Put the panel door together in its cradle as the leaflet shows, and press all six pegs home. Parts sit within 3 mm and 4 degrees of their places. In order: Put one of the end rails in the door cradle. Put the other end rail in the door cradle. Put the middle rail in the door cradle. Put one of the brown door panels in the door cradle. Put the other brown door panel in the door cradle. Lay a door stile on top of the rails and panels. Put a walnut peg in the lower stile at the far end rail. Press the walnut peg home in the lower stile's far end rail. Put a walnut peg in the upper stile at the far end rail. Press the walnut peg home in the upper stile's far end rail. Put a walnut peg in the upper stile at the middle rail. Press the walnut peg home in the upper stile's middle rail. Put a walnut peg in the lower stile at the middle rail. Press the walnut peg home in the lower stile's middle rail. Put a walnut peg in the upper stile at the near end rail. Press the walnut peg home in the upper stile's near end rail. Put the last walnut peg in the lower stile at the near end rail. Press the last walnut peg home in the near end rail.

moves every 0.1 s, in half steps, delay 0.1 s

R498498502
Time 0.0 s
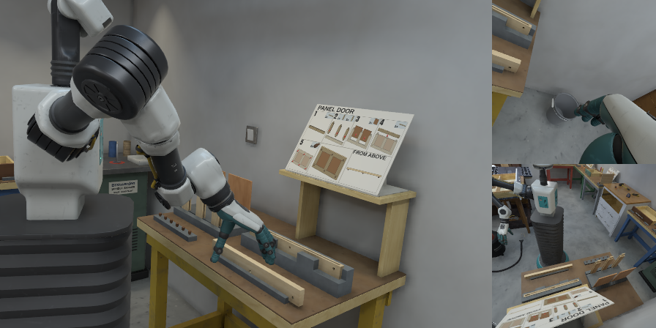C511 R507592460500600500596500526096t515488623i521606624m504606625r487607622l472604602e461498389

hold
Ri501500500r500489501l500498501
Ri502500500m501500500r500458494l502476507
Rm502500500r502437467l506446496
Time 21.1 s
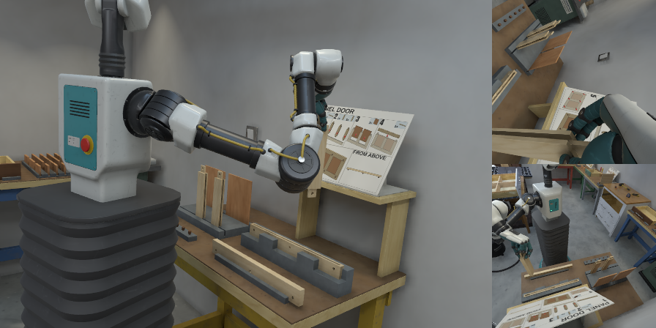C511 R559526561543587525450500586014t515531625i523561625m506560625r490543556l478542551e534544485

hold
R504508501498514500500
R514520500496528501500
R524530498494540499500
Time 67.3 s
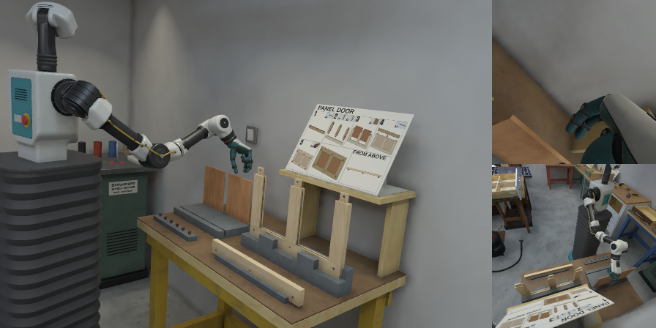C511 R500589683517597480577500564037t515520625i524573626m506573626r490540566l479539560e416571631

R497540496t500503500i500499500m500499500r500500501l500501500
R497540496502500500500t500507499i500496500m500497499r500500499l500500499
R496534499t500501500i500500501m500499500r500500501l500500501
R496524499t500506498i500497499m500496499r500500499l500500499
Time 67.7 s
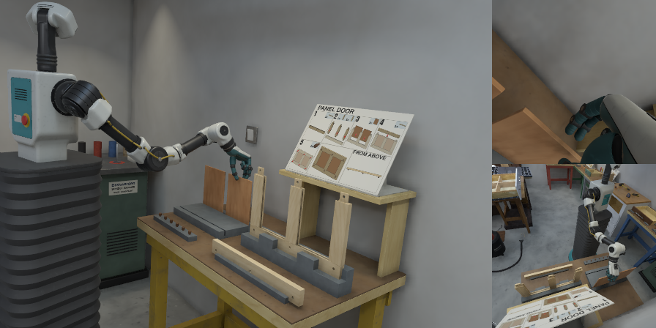C511 R500598683517597480577500564027t515527624i524569625m506570625r490540565l479539559e415573629

R496512499t500498501i500499500m500499501r500500501l500500501
R496502499t500497501
hold
hold
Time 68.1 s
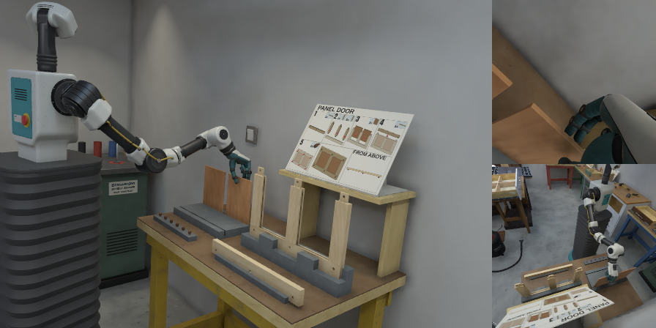C511 R500601683517597481577499564027t515526625i524568626m506568626r490540566l478539560e414575628

hold
Rt500506500i500494500m500494500
hold
Rt500506500i500494500m500494500
Rt500506500i500494500m500494500
Rt500505500i500494500m500494500
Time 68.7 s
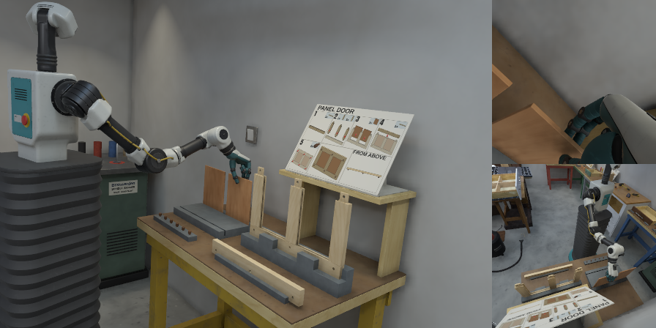C511 R500601683517597481577499564016t515531625i524562626m506563626r490540566l478539560e414575628

Rt500505500i500494500m500494500
Rt500506499i500494499m500494499
Rt500506499i500494499m500494499
Rt500503499i499498499m500498499
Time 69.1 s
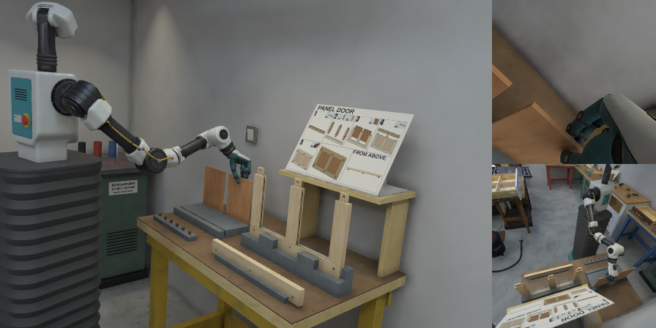C511 R500601683517597481577499564004t515536625i524555626m506556626r490540566l478539560e414575628

Rt500507497i499497499m500497498r500500498l501500498
Rt501511496i498496498m499496497r500500497
Rl501500497
Rr500500497l501500497
R496492499r500500497
R496482499r500500497l501500498
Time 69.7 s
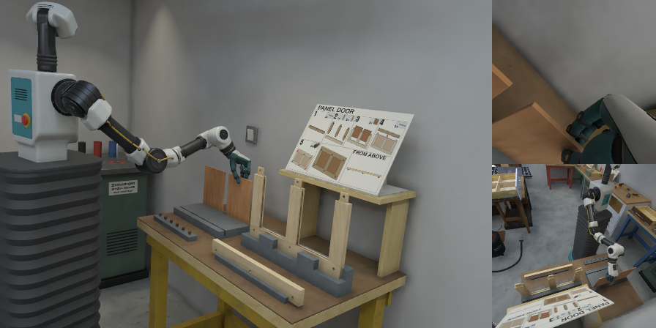C511 R500601683517597481577499564002t515537624i523554625m506555625r490540563l479539557e414575628

R496466499r500500497l500500498
R498450500
R498438498r500501497l500500498
R503428491498500500500
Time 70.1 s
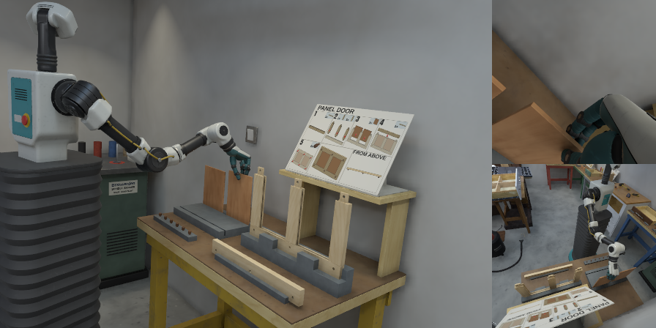C511 R500595683517597481577499564002t515537624i523554625m506554625r490540560l479539554e415574629

R510422484498500498500r500501498l500501498
R520418472495502497500
R528414461493502495500
R533410452493502495500r499501499l500501499
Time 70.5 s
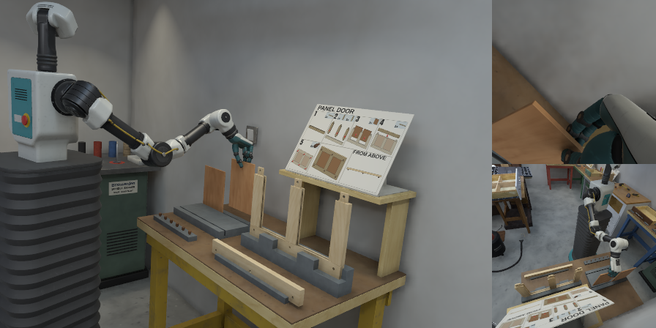C511 R503581679518596479577499564002t515538624i523555625m506554625r490541557l479540552e419568630

R535406444493504495500
R537406439493504495500
R538410437493502495500t500510497r500502499l500501499
R540410433493502495500
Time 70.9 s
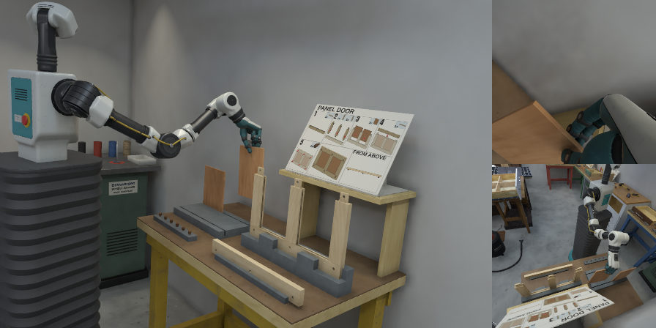C511 R511562668521594474579500562002t515538624i523555625m506554625r490542557l478541551e427559628

R537412431493502497500
R535410427496502499500
R532412424496502501500
R530416420
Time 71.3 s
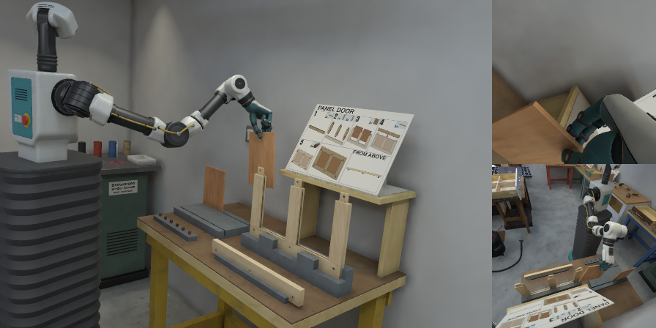C511 R520545654522593470579501561002t515538624i523555625m506555625r490543556l478542551e435547624

R528420421
R523420417500498500500
R521420416
R519428418502496500500
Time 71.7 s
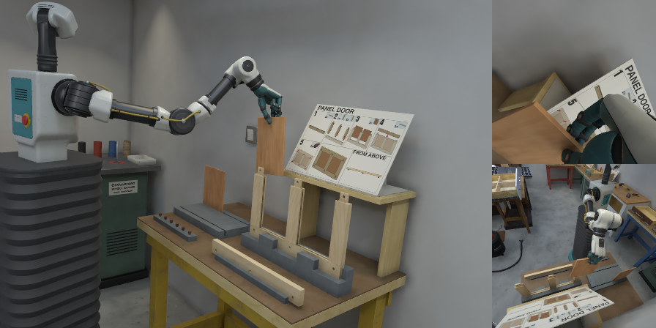C511 R527528637521593469579502561002t515538624i523555625m506555625r490543556l478542551e442534618

R518436422504496499500
R516446426504498499500
R515460433504498499500
R511484443504496499500
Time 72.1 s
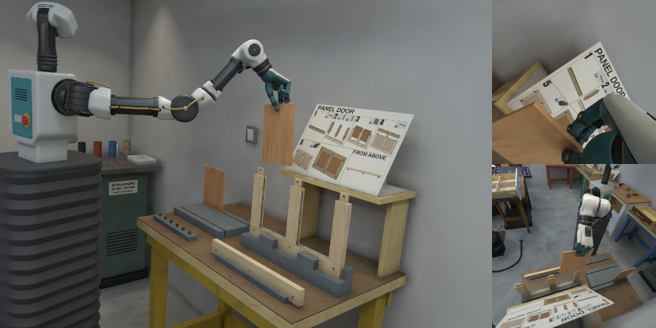C511 R532516621522593471578501563002t515538624i523555625m506555625r490543556l478542551e445522611

R507506456
R502522475502498498500
R498526490502500498500
R496516499
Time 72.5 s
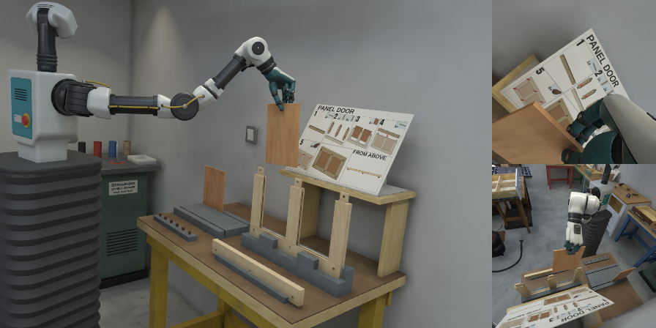C511 R534517611523594474577499564002t515538624i523555625m506555625r490543556l478542551e447522604

hold
hold
hold
hold
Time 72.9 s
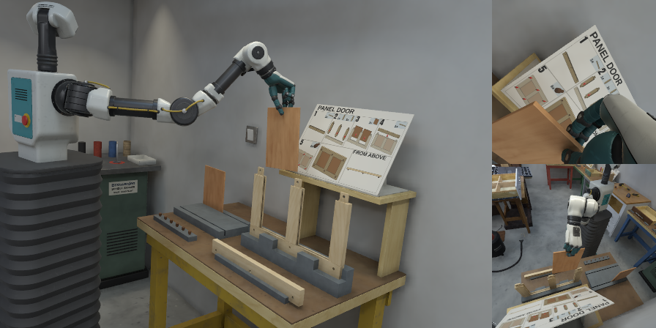C511 R534519611523594474577499564002t515538624i523555625m506555625r490543556l478542551e447525603

R496496499500500502500
hold
R492498501
R490502502502498498500
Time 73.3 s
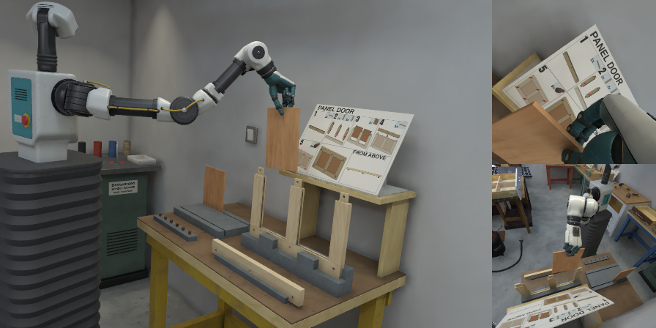C511 R534519611522594474577499564002t515538624i523555625m506555625r490543556l478542551e447524603

R490502500
R491502497502498500500
R492504499502500500500
R494508501i500495498m500496499
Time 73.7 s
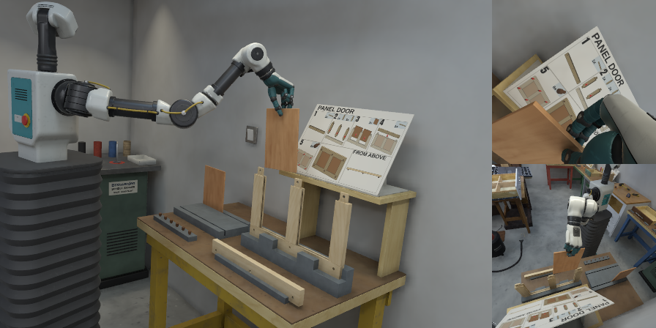C511 R533520612523594476576498565002t515538624i523555625m506555625r490543556l478542551e447527601

R494508501
R496508499
R494504501
R492500503
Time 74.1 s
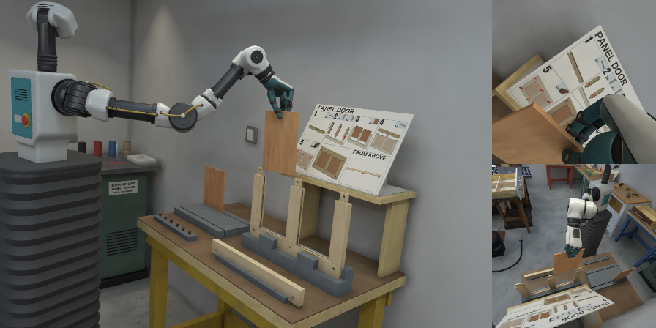C511 R533523612523594476576498565002t515538624i524554625m506555626r490543556l478542551e447530599

R491498506
R489496506
R490498504
R496500499502500502500
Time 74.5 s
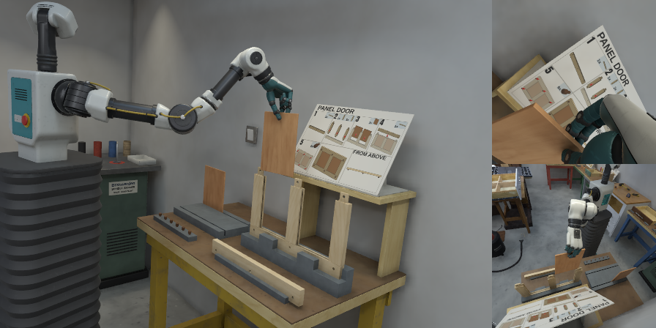C511 R533524613523594476576498565002t515538624i524554625m506555626r490543556l478542551e447531599

R499504494505500503500
R501504492
R501504494502500502500
R499504496502500502500
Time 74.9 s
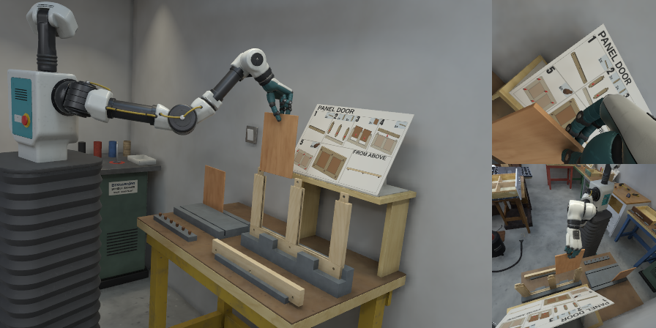C511 R533525612522595478576498565002t515538624i524554625m506555626r490543556l478542551e447531597

R499504496504500501500
R501504494504500501500
R502504489503500504500
R500502490503500504500
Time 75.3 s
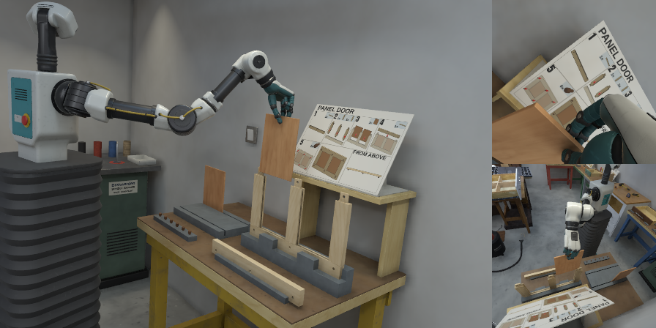C511 R534527611520596480576497565002t515538624i524554625m506555626r490543556l478542551e447532596

R501500492502500502500
R501500494504500501500
R499500494
Rt502509497m500495497
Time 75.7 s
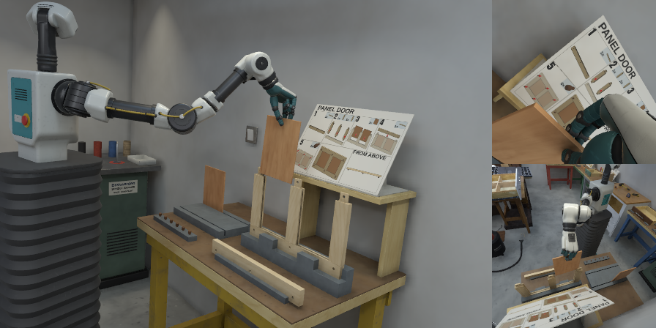C511 R535529610518597482576498565002t515538624i524554625m506555626r490543556l478542551e447530595

R496496499
hold
hold
hold
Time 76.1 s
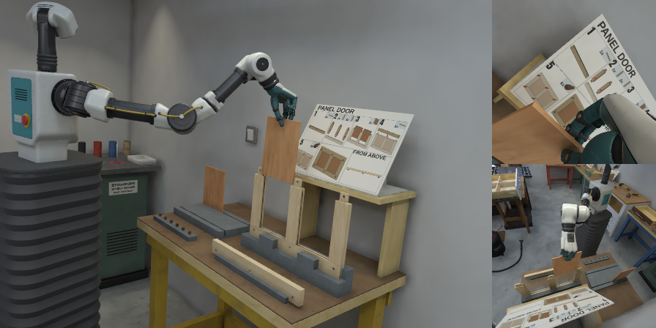C511 R535529609518597483576497564002t516538624i524554625m506555625r490543556l478542551e447530595

hold
R494496501
R492496501
hold
hold
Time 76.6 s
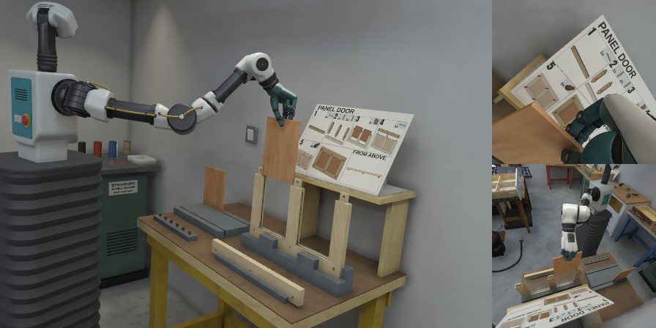C511 R535529610518597483576497565002t516538624i524554625m506555625r490543556l478542551e447531595

hold
R495496497500502500500
R497496496500504498500
R497496494501504496500
R497496496501504496500
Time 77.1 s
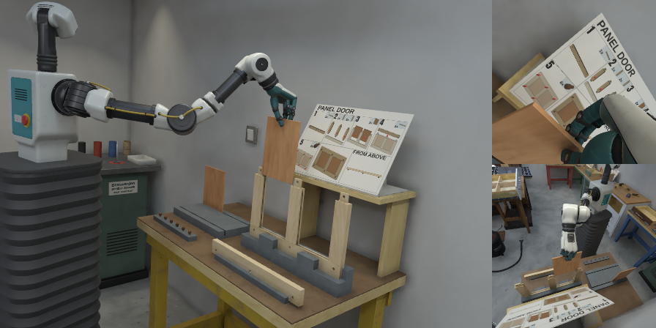C511 R535529609518597482577497563002t516538624i524554625m507555625r490543556l478542551e447531594

hold
R496496499500502500500
hold
hold
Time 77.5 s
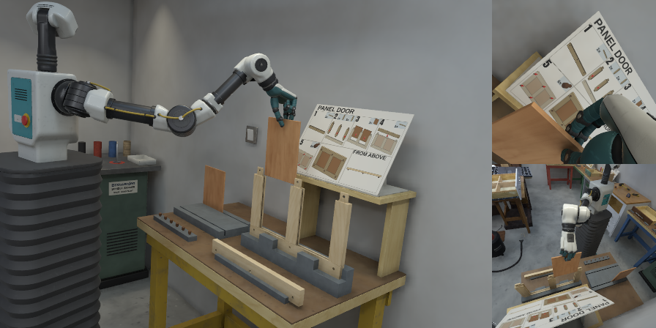C511 R536529609519597482578496562002t516538624i524554625m506555625r490543556l478542551e447532593

R494494499
R493494497498498502500
R491494497498496502500
R492496499498496502500
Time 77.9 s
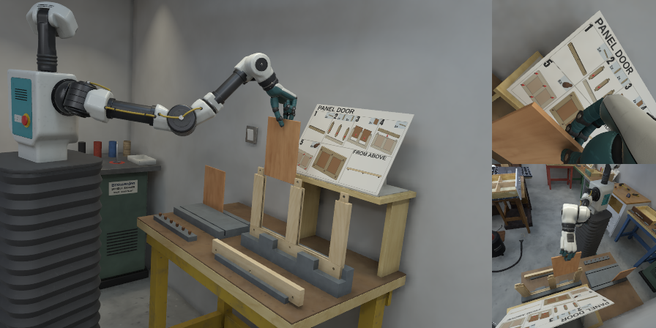C511 R535529609518597482578497562002t516538624i524554625m506555625r490543556l478542551e447532594

hold
hold
R496494499502500498500
R496494499503498495500
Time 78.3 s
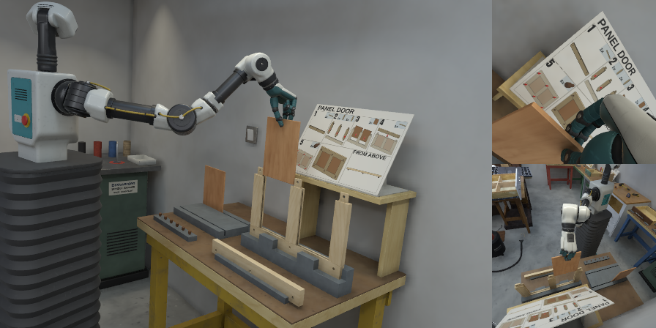C511 R535529609518597482577498564002t516538624i524554625m506555625r490543556l478542551e447531594

hold
hold
hold
hold
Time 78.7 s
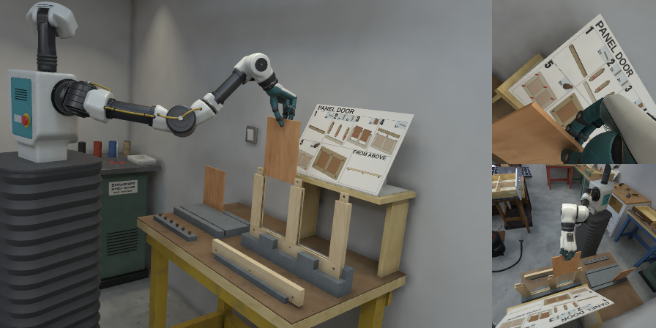C511 R535529608520597483577495564002t516538624i524554625m506555625r490543556l478542551e447532592

R496496503498502500500
R496496503
R494500503
R494504499498500500500
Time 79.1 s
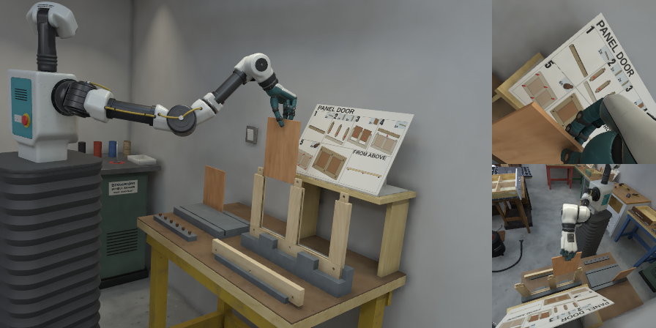C511 R535529609519597482577496564002t516538624i524554625m506555625r490543556l478542551e447532593

R495508497
R496508499
R496510501
R498494500
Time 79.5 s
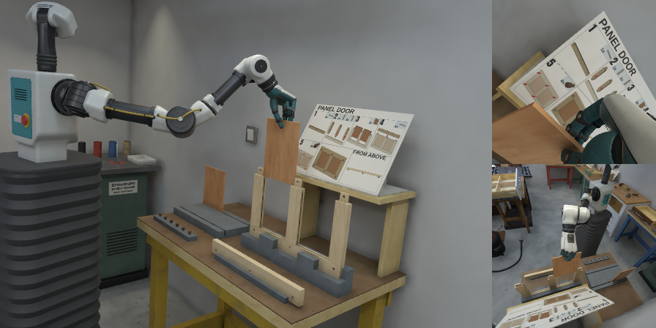C511 R535531609520596481577497563002t515537624i524554625m506554625r490543556l478542551e447533593

R498492500
hold
hold
hold
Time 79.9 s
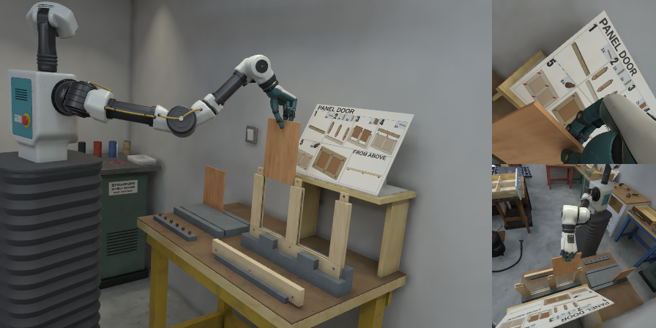C511 R536531609519596481577497564002t516537624i524554625m506554625r490543556l478542551e447533593

hold
R494490499
R496488499
R494488499502500500500
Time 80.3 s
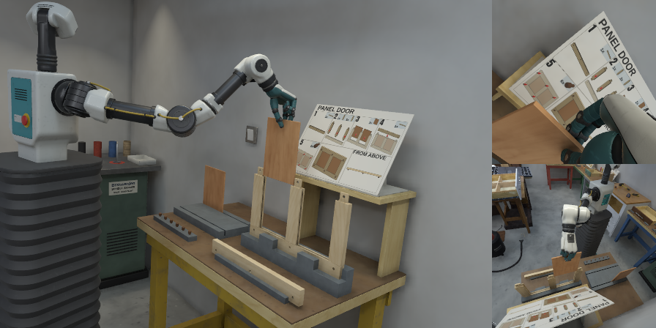C511 R535530609519596481577497564002t516537624i524554625m506554625r490543556l478542551e447532593

R491492497502498500500
hold
hold
R496494501
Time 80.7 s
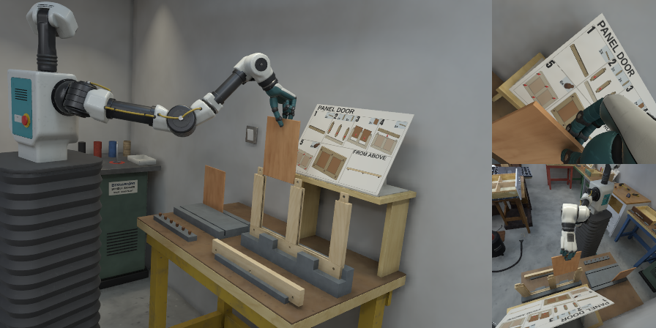C511 R535529609519597482577497564002t516537624i524554625m506554625r490543556l478542551e447532593

hold
hold
hold
R496498499502502498500
R498500498
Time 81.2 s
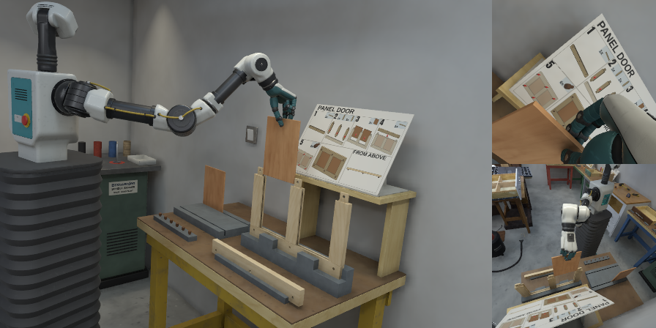C511 R535529609519597482577497564002t516537624i524554625m506554625r490543556l478542551e447532593

R498504498500500498500
R496506501t501510497i498495499m500497499
R494508501
R494508499
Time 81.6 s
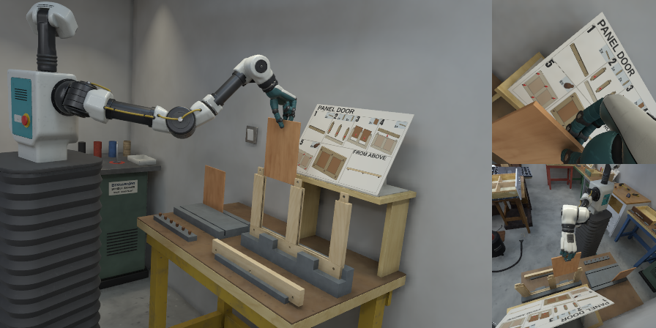C511 R536531609520596482577495564002t516537624i524554625m507554625r490543556l478542551e447534592

R494508499
R494510501
R496494503
hold
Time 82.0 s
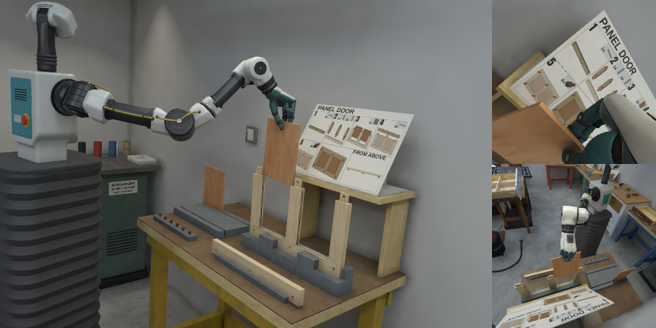C511 R535532608521596482577495564002t514538624i523554626m507555625r490543556l478542551e447535589

hold
hold
hold
hold
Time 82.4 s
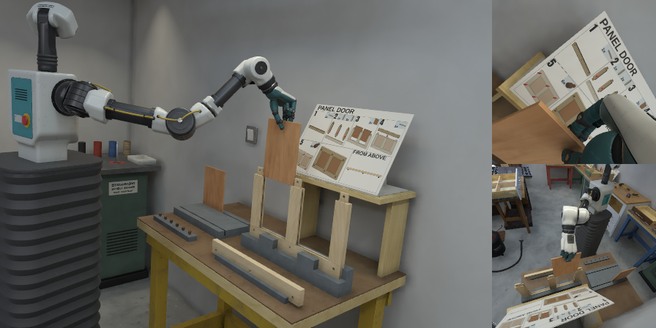C511 R536532609520596482577496564002t515538624i523555626m507555625r490543556l478542551e447534591

R494490499
R494488499
R494488501
R494490503498500498500
